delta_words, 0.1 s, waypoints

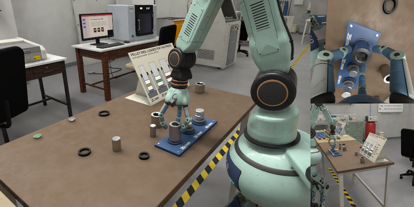R 77 432 802, -6 99 -9, -67 3 75, 58, tips 0 -37 147, 32 18 146, -32 19 147. Base. Camera 511, 0 39 92, 100 0 0

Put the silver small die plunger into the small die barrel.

R up 11t500500500i500500500m500500500 B500500500
